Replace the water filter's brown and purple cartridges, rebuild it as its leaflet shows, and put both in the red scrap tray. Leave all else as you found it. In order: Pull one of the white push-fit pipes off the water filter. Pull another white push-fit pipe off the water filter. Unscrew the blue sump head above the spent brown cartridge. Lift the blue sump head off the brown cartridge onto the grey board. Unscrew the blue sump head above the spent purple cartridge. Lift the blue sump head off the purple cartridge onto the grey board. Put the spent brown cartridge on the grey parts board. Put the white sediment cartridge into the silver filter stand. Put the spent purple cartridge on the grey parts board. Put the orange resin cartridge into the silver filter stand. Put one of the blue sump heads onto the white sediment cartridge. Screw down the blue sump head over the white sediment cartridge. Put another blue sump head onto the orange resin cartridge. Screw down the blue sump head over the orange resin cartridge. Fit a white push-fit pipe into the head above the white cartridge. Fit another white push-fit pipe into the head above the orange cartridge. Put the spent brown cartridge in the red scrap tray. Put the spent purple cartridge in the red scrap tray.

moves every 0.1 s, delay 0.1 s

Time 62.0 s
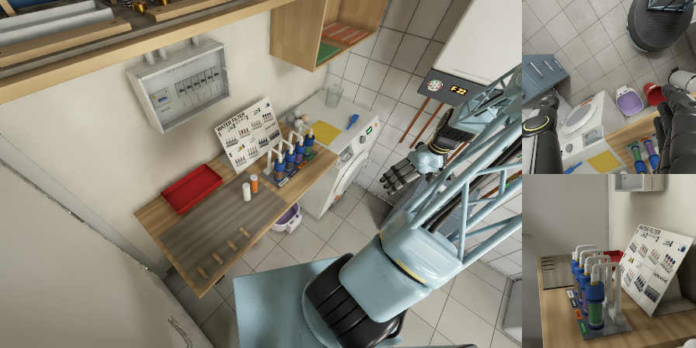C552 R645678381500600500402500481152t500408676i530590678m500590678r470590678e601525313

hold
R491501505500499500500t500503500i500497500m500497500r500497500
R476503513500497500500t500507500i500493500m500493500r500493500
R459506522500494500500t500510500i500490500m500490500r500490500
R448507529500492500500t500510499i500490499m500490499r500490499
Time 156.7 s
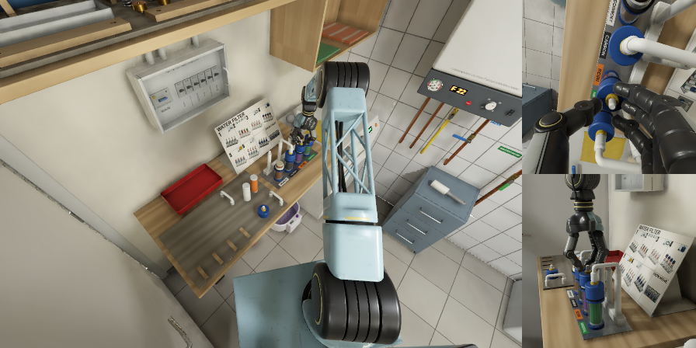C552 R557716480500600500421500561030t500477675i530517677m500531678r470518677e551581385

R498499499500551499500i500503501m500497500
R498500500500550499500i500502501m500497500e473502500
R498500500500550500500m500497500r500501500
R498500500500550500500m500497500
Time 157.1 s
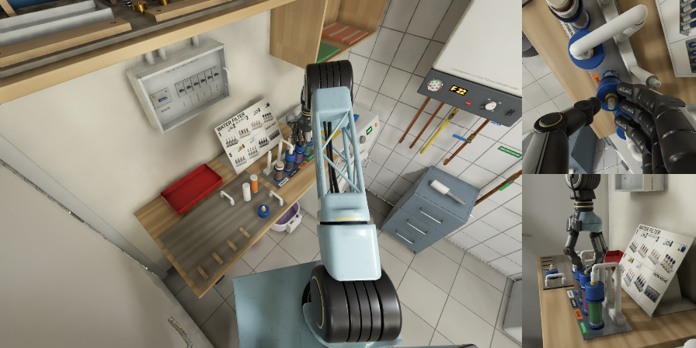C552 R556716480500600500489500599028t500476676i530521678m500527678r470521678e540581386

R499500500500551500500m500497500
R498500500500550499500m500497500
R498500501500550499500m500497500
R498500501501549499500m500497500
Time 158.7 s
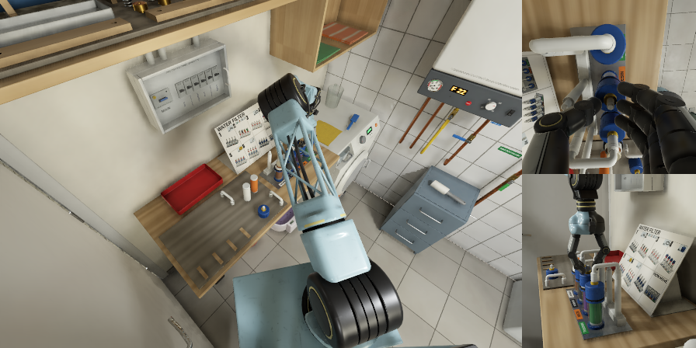C552 R556716481500600500555500417022t500476676i530521678m500522678r470521678e514593386

hold
R500500500
hold
hold
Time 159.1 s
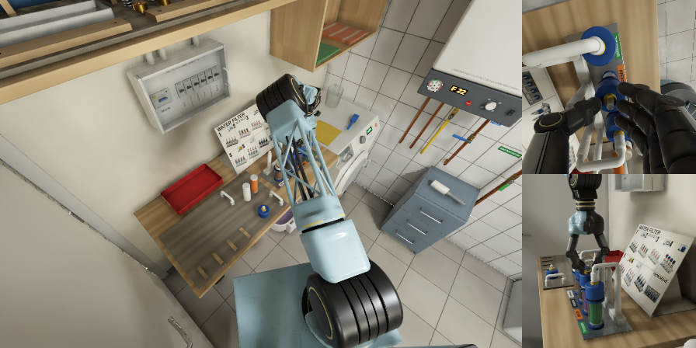C552 R556716481500600500552501414022t500476676i530521678m500522678r470521678e514593386

hold
Rt500504500i500496500m500496500r500496500
Rt500505500i500495500m500495500r500495500
Rt500505500i500495500m500495500r500495500
Rt500505500i500495500m500495500r500495500
Rt500505500i500495500m500499500r500495500
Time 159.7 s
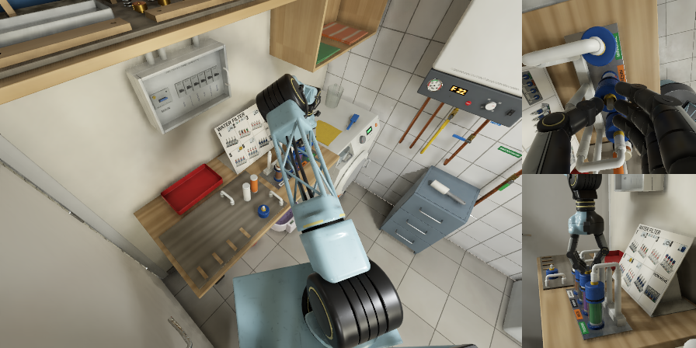C552 R556716481500600500552501414013t500481676i530516678m500518678r470517678e514593386

Rt500505500i500495500r500495500
Rt500505500i500494500r500495500
Rt500500499i500494500r500495500
R500500500t500502499i500499499m500498499r500499499
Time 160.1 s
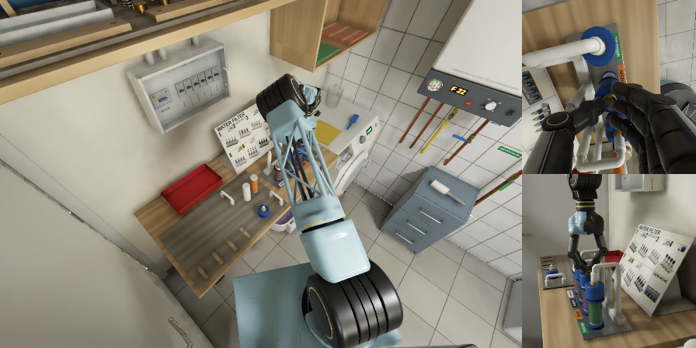C552 R556716481500600501552501414010t500485676i530511678m500518679r470511678e514593386

R499500502t500510496i500497498m500493498r500496498
Rt500519491i500493496m500489496r500493496
R499500502t500524488i500490495m500485494r500490495
R499500500500492500500t500521489m500483493
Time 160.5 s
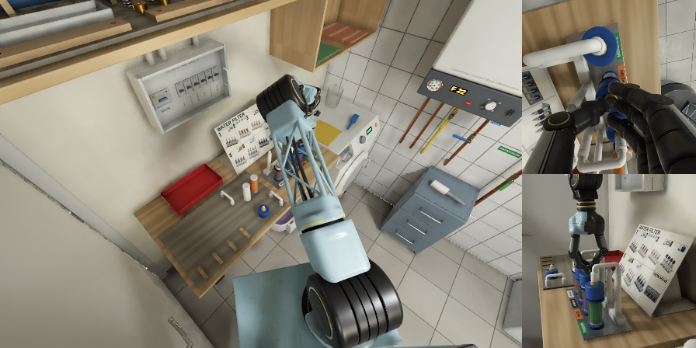C552 R555716482500600500552501414006t500489675i530504675m500519679r470505675e514594386

R499499499499477500500t500519490m500481493
R499499498499464500500t500518491m500480493r500498500
R499499498500456500500i500499500
R500499497500453500500
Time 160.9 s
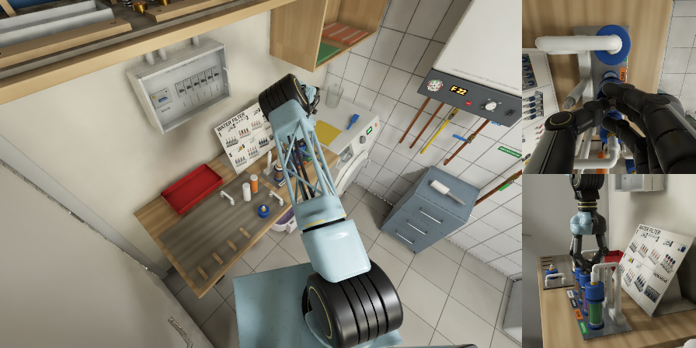C552 R555716482500600499573499431006t500491674i530499673m500520679r470499673e516593387

R500499497500453500500
R501499497500453501500i500499500m500479492e512490499
R501499497500453501500
R502499497500452501500
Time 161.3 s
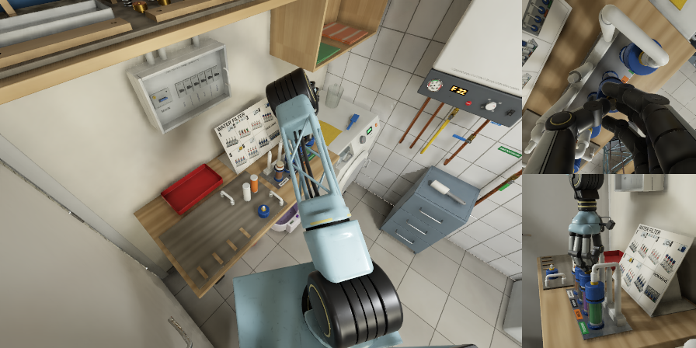C552 R554716481500600500600500498006t500491674i530498673m500520679r470499673e522588386

R503499498500451500500
R503499498500451500500
R503499498499451500500
R504499499499451501500
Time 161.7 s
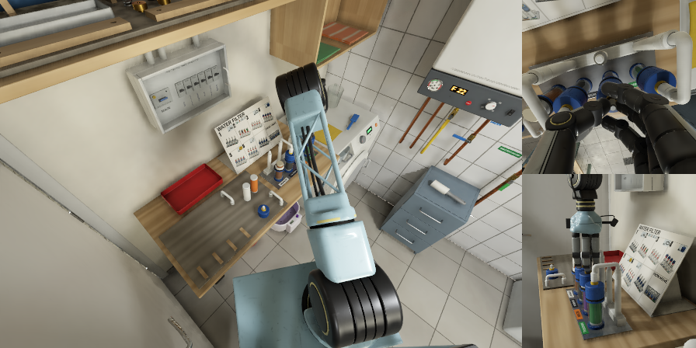C552 R555716480501600500584499555005t500491674i530497673m500520679r470498673e527584386

R504499500499451501500
R504499500500451501500
R504499500500450500500
R504499501500449500500
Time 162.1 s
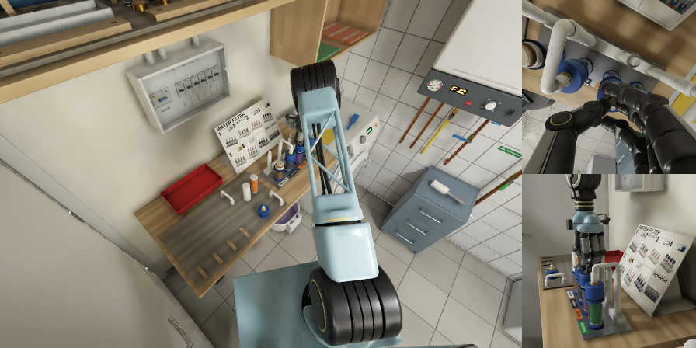C552 R555715479500600500529500596006t500491674i530497673m500520679r470498673e535581386

R504499502499449500500e520498500
R504499502499449501500m500478492r500499500e520499500
R503499503500449501500
R503499503500449501500
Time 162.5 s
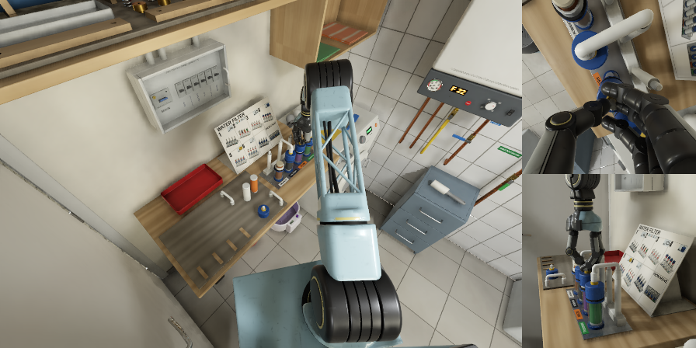C552 R557716479500600500451500587006t500491674i530497673m500520679r470498673e545580385

R502499503500449500500
R502499504500449500500
R501499504500449500500
R501499504500449500500
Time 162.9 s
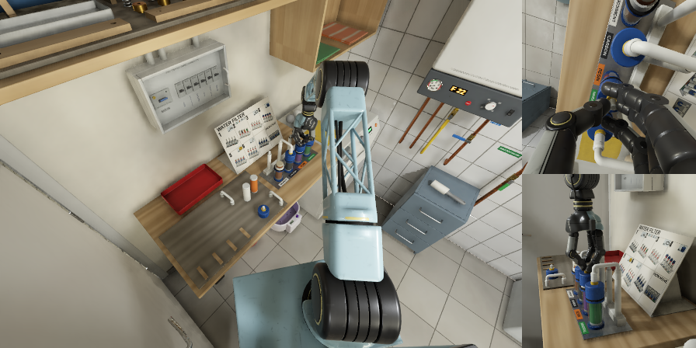C552 R558715480500600500409500542006t500491674i530497673m500520679r470498673e552580385

R500499504500449500500i500499500m500477491
R500499503500449500500
R499499503500452500500
R499499502500456500500
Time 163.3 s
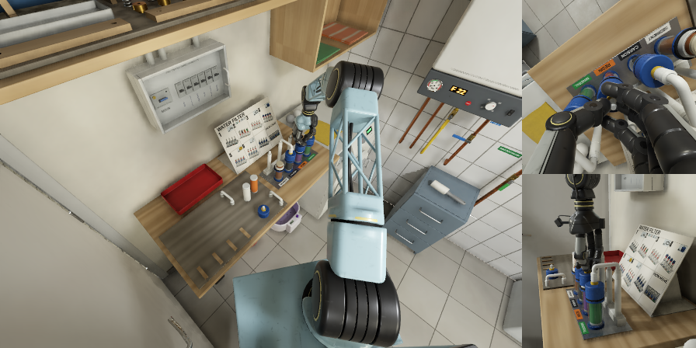C552 R558715481500600500404500472005t500491674i530497673m500520679r470498673e560582385

R499499502500469500500
hold
R500499500500497500500t500517492m500476491r500499500
hold
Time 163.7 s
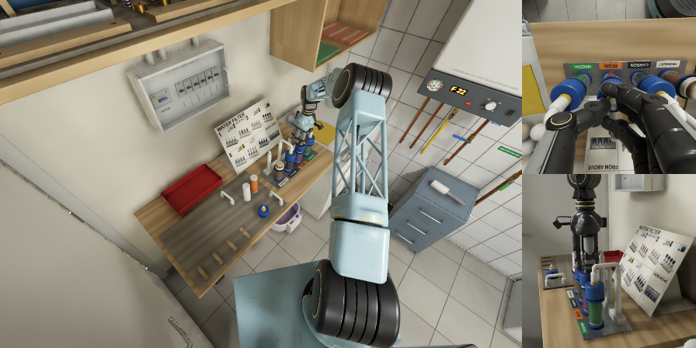C552 R558715482499600500425499433005t500491674i530496673m500520679r470497673e565584385

hold
R500500500m500475490
Rt500516492i500499500m500479492
R500500500500502499500t500508496m500488496
R500500500500506499500t500499500i500501500m500499500
R500500499500516500500m500501500r500501500
